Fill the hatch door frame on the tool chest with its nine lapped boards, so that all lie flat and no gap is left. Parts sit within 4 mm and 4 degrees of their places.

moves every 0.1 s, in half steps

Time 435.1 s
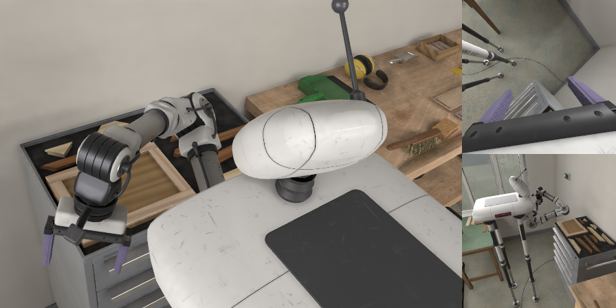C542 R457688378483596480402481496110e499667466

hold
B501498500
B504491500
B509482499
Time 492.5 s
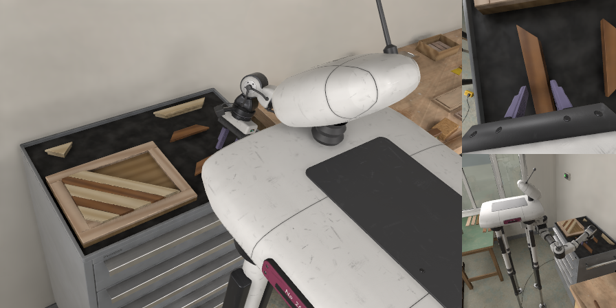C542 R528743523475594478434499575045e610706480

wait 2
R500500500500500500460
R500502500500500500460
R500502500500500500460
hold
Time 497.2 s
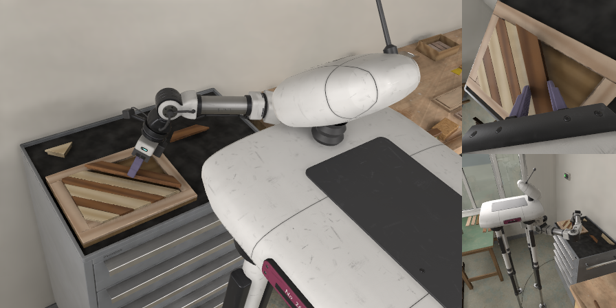C542 R463737489463592486517521596034e575685502

R501510496
R500504493
hold
hold
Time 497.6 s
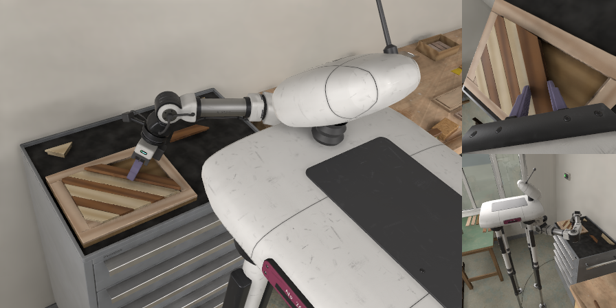C542 R463738488463592487517521596034e574686502

R501500506503502499500
R503500509
R503500509506500499500
R501502506506500499500
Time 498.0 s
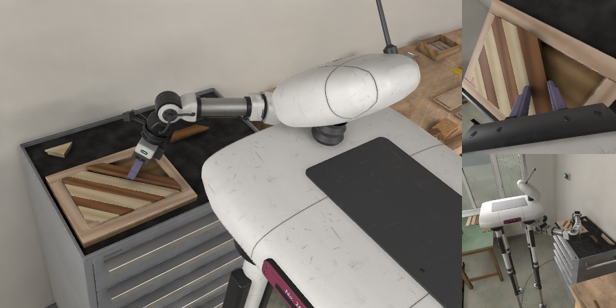C542 R464738489463592489518519597034e575685502

R499504502507500497500
R500506500506500499500
R500504500
hold
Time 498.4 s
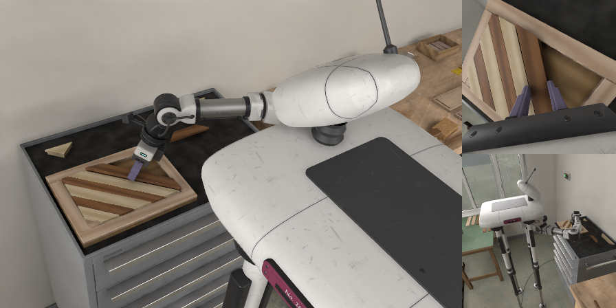C542 R464739489464593492518515597034e574684502

hold
R500500500500500500514
R500500500500500500508
R498500499
hold
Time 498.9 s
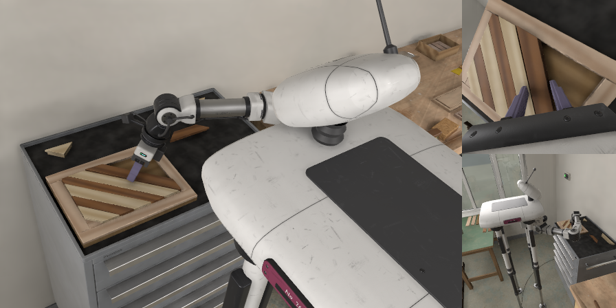C542 R463739489464593492518515597043e574684502

hold
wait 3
R502488501
R503474507500504500500
R512462532502518501500
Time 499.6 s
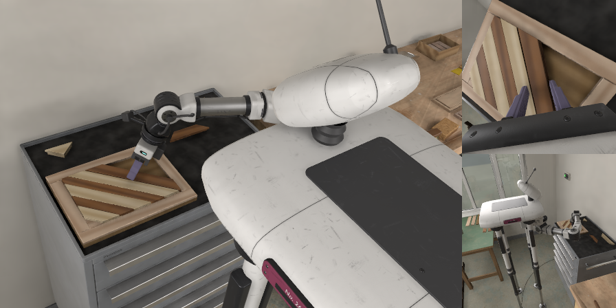C542 R464737489464593492518515597042e574683502

R521460561503536499508
R530466584504556501500
R532476595506568502500
R532486598507576500500
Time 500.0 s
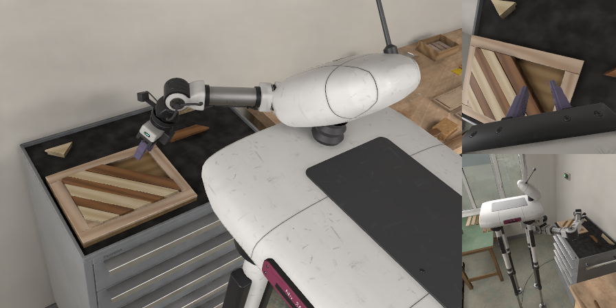C542 R468730502463593505545513588043e580675498

R532492595507578500500
R532496590508580498500
R531498589507582497500e482484502
R530500586507584497500e469502513
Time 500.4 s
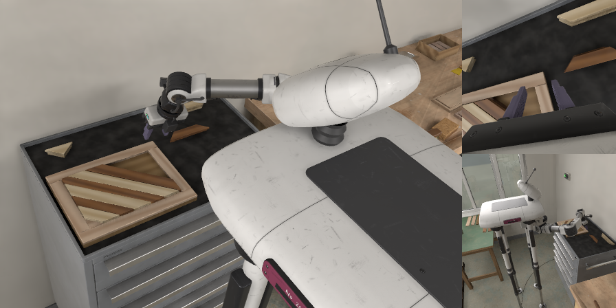C542 R476729523475592530588509546050e579668496

R529502585505584496500e460502516
R529502585506584495500
R530504586506584495500
R531506589505582493500
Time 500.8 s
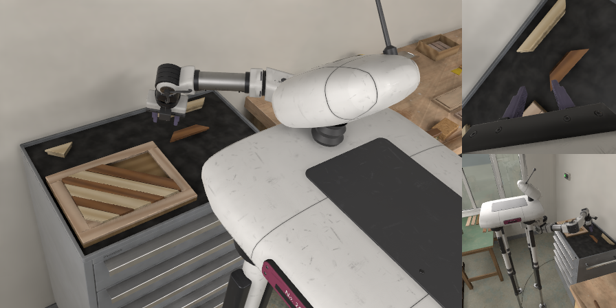C542 R482729541499591541599506489050e570667499

R531506589503582495500
R531508592502580494500
R532508595502578494500
R531510592500568493500
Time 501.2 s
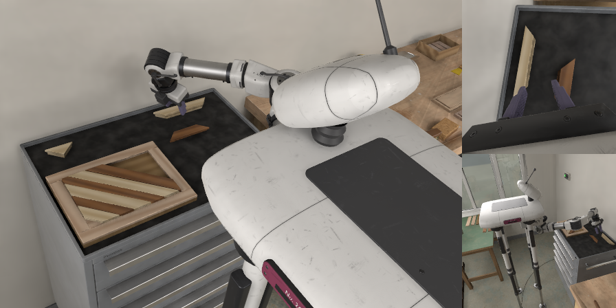C542 R489731559525590535578502438050e556668503

R529510585501556496500
R524510570499538497500
R519508554499522497500
R510506531
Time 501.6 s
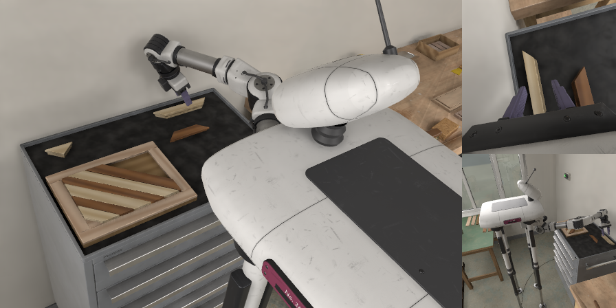C542 R494732574537590525556500417050e544674505

hold
hold
hold
hold
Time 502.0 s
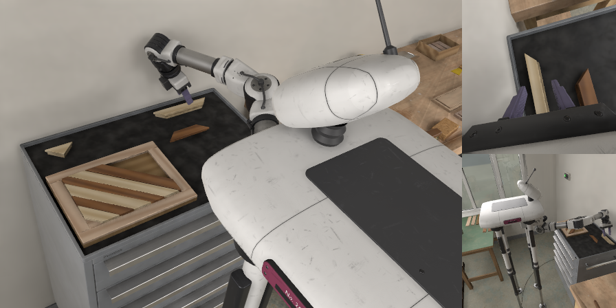C542 R495733575537589525556500417050e543674505

R498520503
R495540507502500501500
R497548505
R498538503
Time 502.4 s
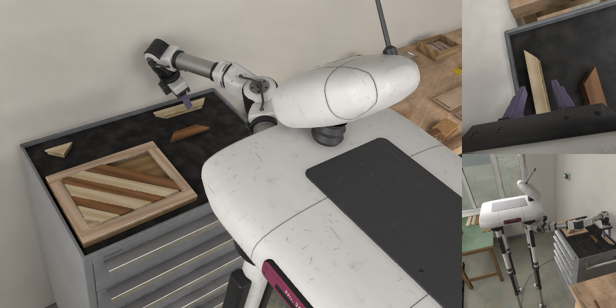C542 R494738576537589526556501417050e543677506

R500526500
R500516500
hold
hold
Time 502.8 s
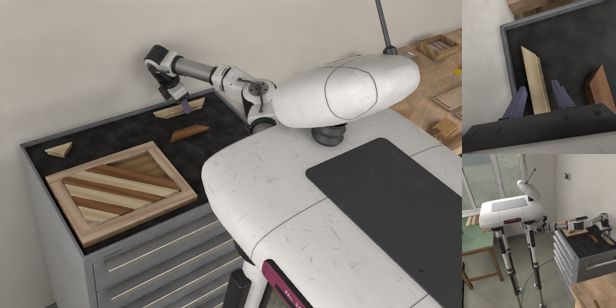C542 R494743576537589526556501417050e543679506

hold
R500500500500500500460
R500502500500500500460
R500502500500500500460
hold
R500500500500500500460
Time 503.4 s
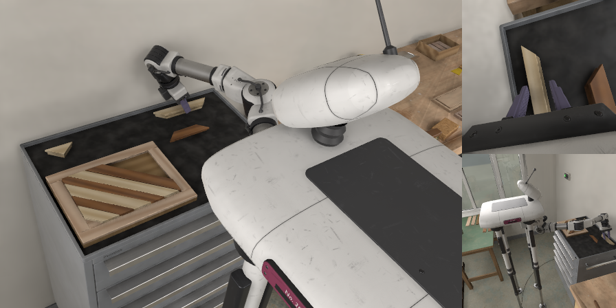C542 R494743576537589526556501417035e543679506

R500500500500500500465
hold
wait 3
R500486500
R500470500
